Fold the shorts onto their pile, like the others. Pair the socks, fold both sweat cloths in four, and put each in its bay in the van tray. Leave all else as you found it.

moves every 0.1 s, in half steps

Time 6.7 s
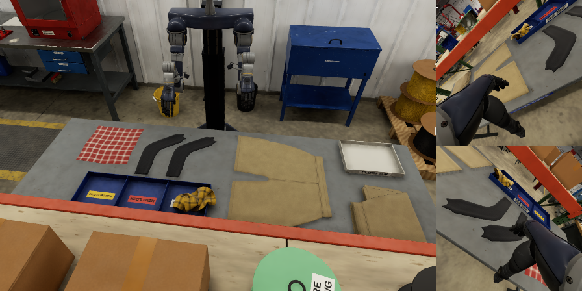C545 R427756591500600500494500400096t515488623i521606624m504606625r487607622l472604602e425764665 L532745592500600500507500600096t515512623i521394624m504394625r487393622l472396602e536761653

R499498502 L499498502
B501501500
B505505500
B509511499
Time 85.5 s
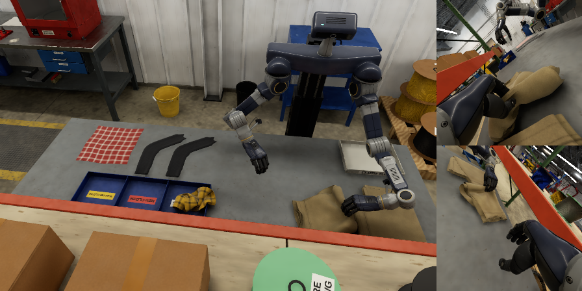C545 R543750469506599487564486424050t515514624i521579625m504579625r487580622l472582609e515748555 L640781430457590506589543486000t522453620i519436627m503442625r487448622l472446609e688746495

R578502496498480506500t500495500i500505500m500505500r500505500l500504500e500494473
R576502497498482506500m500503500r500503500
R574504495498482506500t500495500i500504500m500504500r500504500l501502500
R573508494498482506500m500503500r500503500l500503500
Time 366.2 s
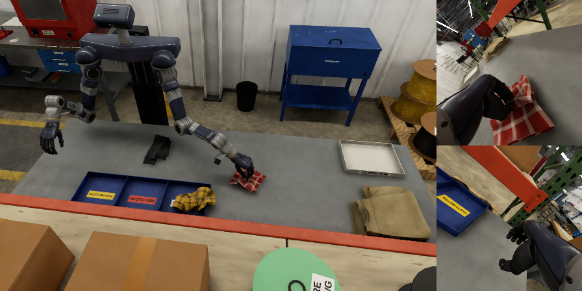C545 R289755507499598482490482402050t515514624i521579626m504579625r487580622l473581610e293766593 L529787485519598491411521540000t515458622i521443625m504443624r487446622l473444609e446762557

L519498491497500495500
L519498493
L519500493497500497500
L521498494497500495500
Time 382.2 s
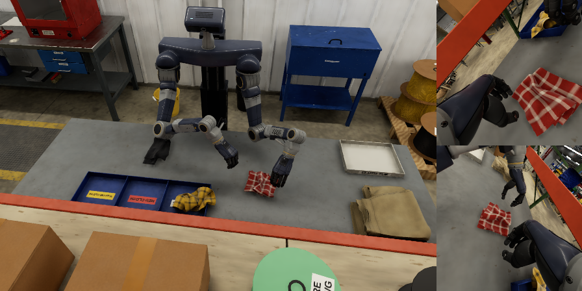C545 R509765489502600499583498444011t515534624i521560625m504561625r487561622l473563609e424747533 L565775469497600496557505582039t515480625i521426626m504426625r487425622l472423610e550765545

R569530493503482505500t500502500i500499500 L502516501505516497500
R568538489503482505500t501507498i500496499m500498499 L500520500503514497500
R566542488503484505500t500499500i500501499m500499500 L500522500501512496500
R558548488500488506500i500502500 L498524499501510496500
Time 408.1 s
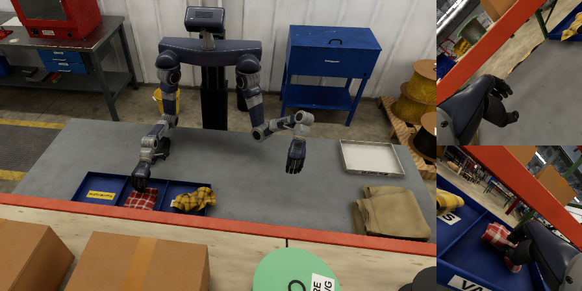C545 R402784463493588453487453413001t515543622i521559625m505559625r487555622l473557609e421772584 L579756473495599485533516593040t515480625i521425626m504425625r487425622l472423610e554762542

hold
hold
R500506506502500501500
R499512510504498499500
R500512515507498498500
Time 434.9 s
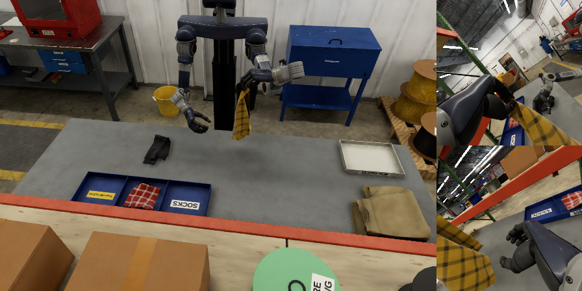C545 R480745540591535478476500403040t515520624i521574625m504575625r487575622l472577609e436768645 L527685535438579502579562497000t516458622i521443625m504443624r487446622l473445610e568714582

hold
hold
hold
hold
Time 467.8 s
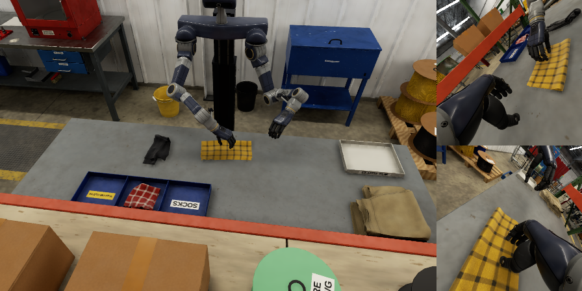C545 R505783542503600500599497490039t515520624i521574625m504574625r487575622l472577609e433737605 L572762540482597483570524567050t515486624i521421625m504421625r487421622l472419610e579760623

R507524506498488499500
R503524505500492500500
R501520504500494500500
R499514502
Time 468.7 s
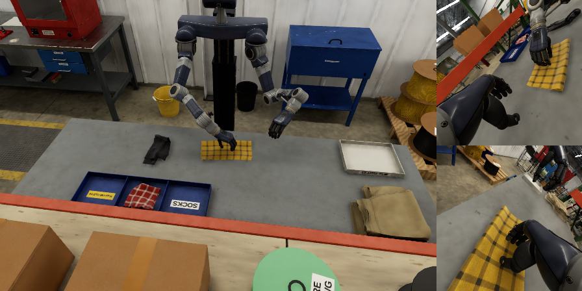C545 R506789542504600500600496496039t515520624i521574625m504574625r487575622l472577609e436738605 L572762540482597483570524567050t515486624i521421625m504421625r487421622l472419610e579761623

R493504502501500498500
R489510503
R489514503501500498500
R495514503
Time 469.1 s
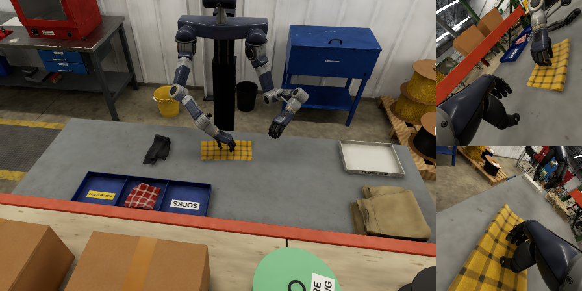C545 R504791542505600500600495496039t515520624i521574625m504574625r487575622l472577609e436739605 L572762540482597483570524567050t515486624i521421625m504421625r487421622l472419610e579761623

R499512504
Rt500499500
R499510504
Rt500501500r500497500l500497500
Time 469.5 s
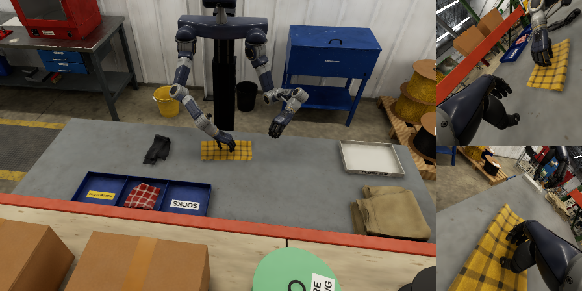C545 R505791542505600500600495496040t515519624i521574625m504574625r487575622l472577609e436739605 L572762540482597483570524567050t515486624i521421625m504421625r487421622l472419610e579760623

Rt500505500i500498500m500498500r500494500l500494500
R497508503t500502500r500498500l500499500
Rt500506500i500497500r500496500l500496500
Rt500502500m500498500r501500500l500500499
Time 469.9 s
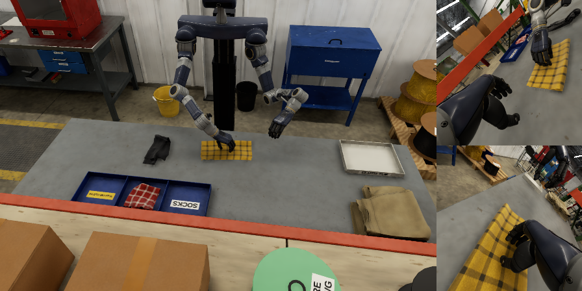C545 R504791542504600500600496496034t515522624i521571625m504572625r487570622l472572609e436739605 L572762540482597483570524567050t515486624i521421625m504421625r487421622l472419610e579760623

R499506504t500503500i500498500r500496500l500495500
Rt501509498i500495499m500496499r500496500l500496500
Rt500500501i500499500m500499500r500497500l500497500
R499506504t501506499i500496499m500498499r500497500l500498500
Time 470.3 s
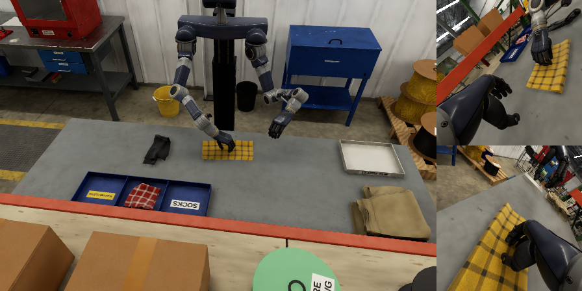C545 R504791542505600500600495496027t515527623i521568625m504569625r487566622l472568609e436739605 L572762540482597483570524567050t515486624i521421625m504421625r487421622l472419610e579760623

R499506504t500498501i500501500m500499500r500503500l500503500
Rt500502500i500498500r500498500l500498500
Rt500499501i500500501m500498501r500501500l500501500
Rt500502500i500499500m500499500r500497500l500497500
Rt501511498i500495499m500497499r500497500l500497500
R499508504t500500501i500499500m500499500
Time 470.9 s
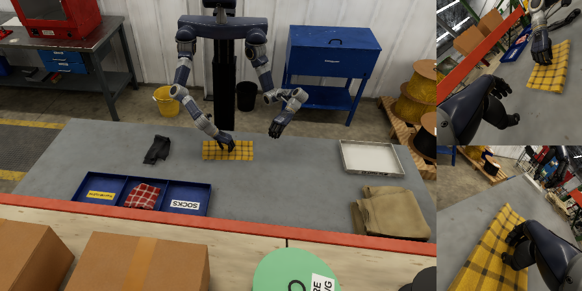C545 R504791542505600500600495496020t515531623i521566625m504567625r487565622l472567609e436739605 L572762540482597483570524567050t515486624i521421625m504421625r487421622l472419610e579760623

Rt500504500i500497500m500498500r500497500l500497500
Rt500496501i500501500m500501500
Rt500505499i500496499m500498499l500498500
R499508504t501512496i499493498m500496499r500499500
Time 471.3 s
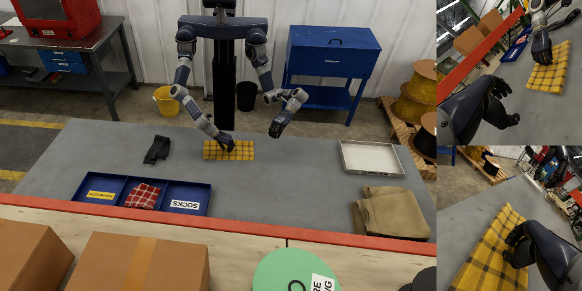C545 R504792542505600500600495496013t515536622i521563624m504565624r487562622l472563609e436739605 L572762540482597483570524567050t515486624i521421625m504421625r487421622l472419610e579760623

Rt502515495i499491498m500495499
Rm500496499r500499500l500499500
R497506503t501508497i500494498m500497499r500498500
R495508503t501509497l500498500
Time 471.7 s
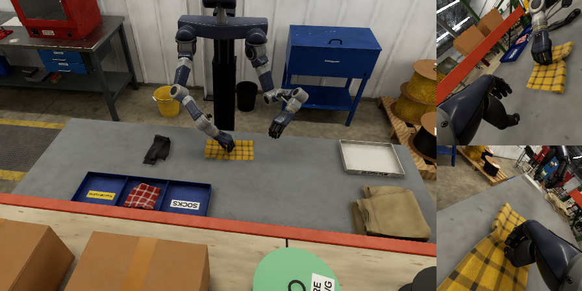C545 R505792542505600500600495496003t516543620i520559623m504561623r487560622l472562609e437739606 L572762540482597483570524567050t515486624i521421625m504421625r487421622l472419610e579760623

Rm500497500r500498500
hold
R497508503t501508497i500493499r500499500l500499500
Rr500499500l500499500
Rt501507498i500494499r500499500
Rt501506499i500495499r500498500l500498500
Rt500503499i500496499
Rt500501500i500497500m500499501
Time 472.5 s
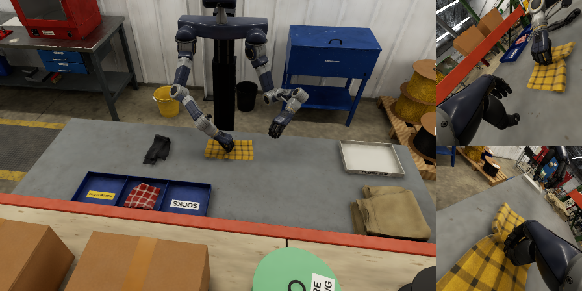C545 R505792542506600500600494496001t516543621i521559624m504560624r487557622l472559609e437739606 L572762540482597483570524567050t515486624i521421625m504421625r487421622l472419610e579760623

Rt500499501i500498500r500499500l500499500
R497506503t500497501i500499500m500500501r500500499l500501500
R496504505499498504500t499493502i500502501m500502501r500504500l500504500
R499500504t499489502i500505501m500505501r500507500l500507500
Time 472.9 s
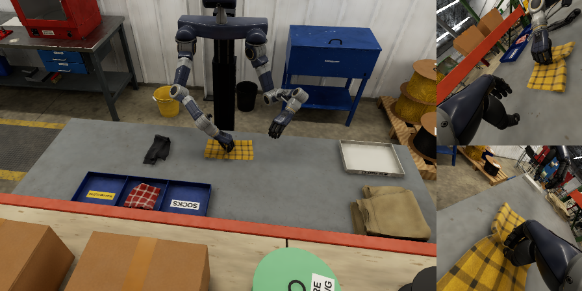C545 R505792542505600499600495497005t515539623i521559625m504560625r487559621l472561609e437739605 L572762540482597483570524567050t515486624i521421625m504421625r487421622l472419610e579760623

R501496502501500504500m500504501
R503494503501500504500t500486501i500509500m500507500r500507500l500507500
R506494502501500504500t500491501i500503500m500502500r500502500l500502500 L499498504
R510494503t500491501i500506500m500506500r500507500l500507500
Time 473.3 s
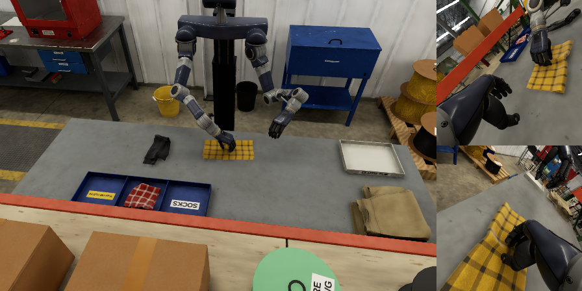C545 R506791542501600500600499497025t515526624i521566625m504566625r487565622l472567609e438738604 L572762540482597483570524567050t515486624i521421625m504421625r487421622l472419610e579761623

R512496501499500502500t500498500i500502500m500503500r500503500l500503500
R512496501499500502500t500496500i500506500m500507500r500507500l500507500
R510498501499500502500t500500499i500502500m500502500r500502500l500502500
R508498500t500496500i500505500m500505500r500505500l500505500
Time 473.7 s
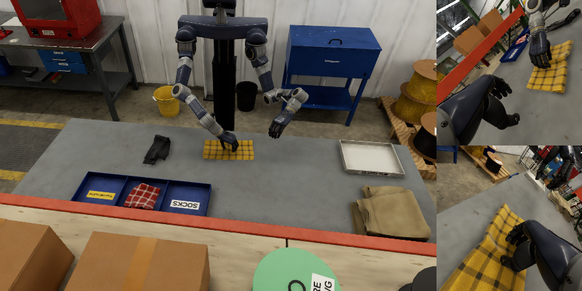C545 R509790542500600500600500497033t515523624i521571625m504571625r487571622l472573609e440737603 L572762540482597483570524567050t515486624i521421625m504421625r487421622l472419610e579761623

R506498502499500502500
R503498503
hold
hold
R497496503
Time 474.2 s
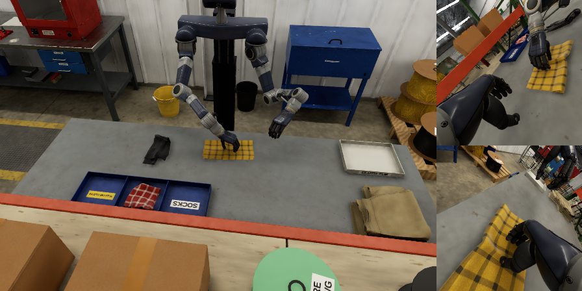C545 R510790542499600500600501497040t515520624i521574625m504574625r487575622l472576609e441736603 L572762540482597483570524567050t515486624i521421625m504421625r487421622l472419610e579761623

R493492504
R491494504
R489500503
hold
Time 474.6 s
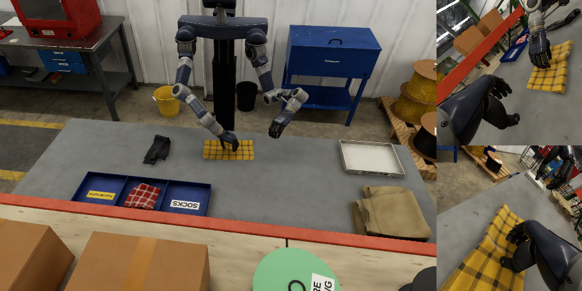C545 R508790542499600500600501497040t515520624i521574625m504574625r487575622l472576609e440736603 L572762540482597483570524567050t515486624i521421625m504421625r487421622l472419610e579761623

hold
hold
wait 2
R497504503
R497510503
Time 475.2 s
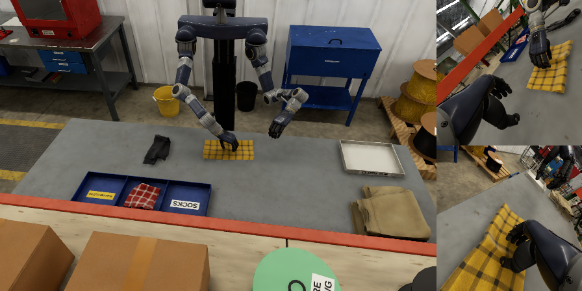C545 R508790542499600500600501497040t515520624i521574625m504574625r487575622l472576609e440737604 L572762540482597483570524567050t515486624i521421625m504421625r487421622l472419610e579761623

R499514502
R499512502
R497512503
hold
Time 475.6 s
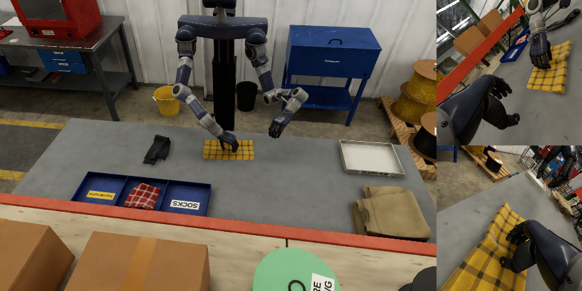C545 R508791542500600500600500497040t515519624i521573625m504574625r487575622l472576609e440737604 L572762540482597483570524567050t515486624i521421625m504421625r487421622l472419610e579761623

hold
R497510503t500501500r500498500l500498500
Rt500507499i500498500m500499500r500494500l500494500
R495508503t501513498i500495500m500498500
Rt501517497i500493499m500496500
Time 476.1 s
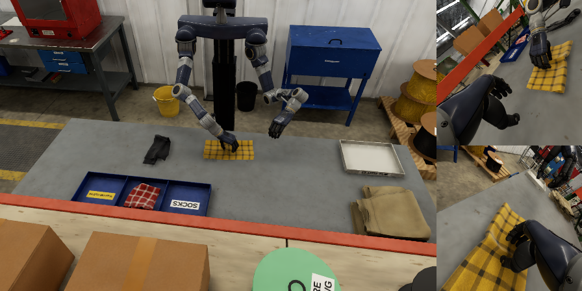C545 R508791542500600500600500497033t515524624i521572625m504573625r487570622l472572609e441737604 L572762540482597483570524567050t515486624i521421625m504421625r487421622l472419610e579761623

Rt501516496i500491498m500495499r500498500l500498500
Rt501511497i500492498m500495499r500497500l500497500
Rt501506499m500496500r500496500l500496500
R497506503t500501501i500497501
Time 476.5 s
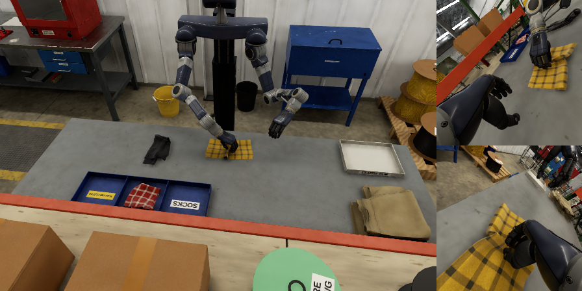C545 R508792542500600500600500497011t516539620i521563623m504566623r487566622l472568609e440737604 L572762540482597483570524567050t515486624i521421625m504421625r487421622l472419610e579761623

R497506503t500498501i500499501r500497500l500497500
R495508503t500496502i500500501r500497500l500497500
Rm500500501r500497500l500497500
Rt499495502i500501501r500499500l500499500
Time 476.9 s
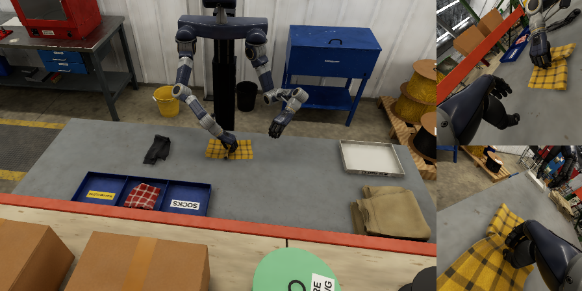C545 R509792542500600500600500497012t516536622i521562624m504565624r487562622l472564609e441737604 L572762540482597483570524567050t515486624i521421625m504421625r487421622l472419610e579761623

Rt499492502i500502501m500500501r500503500l500503500
Rt500498501m500501501r500499500l500499500
Rt500504499i500499500m501500500
Rt501512497i500496499m500498500
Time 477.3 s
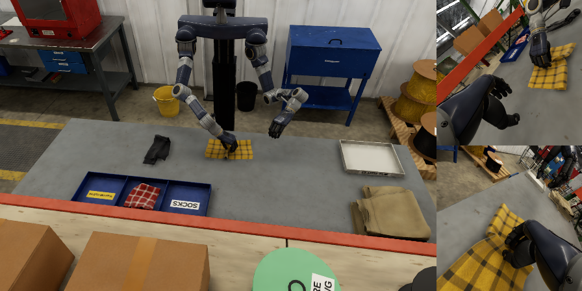C545 R508792542500600500600500497012t516536623i521562624m504565624r487562622l472563609e441737604 L572762540482597483570524567050t515486624i521421625m504421625r487421622l472419610e579761623

R494508505t502516494i500493498m500496499
Rt501514495
Rt501511496i499493498m500496499r500499500l500499500
R495508503
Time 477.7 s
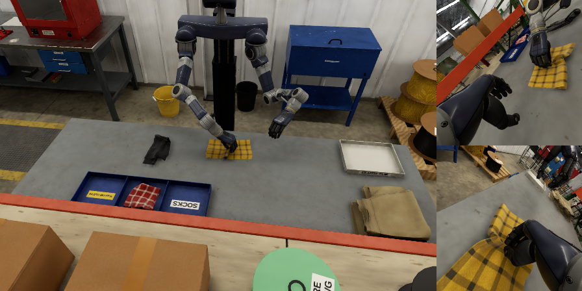C545 R508792542500600500600500497002t516544620i521560624m504562624r487561622l472563609e440737604 L572762540482597483570524567050t515486624i521421625m504421625r487421622l472419610e579761623

Rr500498500l500499500
Rt501509497l500499500
Rt501508497l500499500
Rl500499500
Rt500506498i500494499
R497508503t500505498i500495499
R497502503l500499500
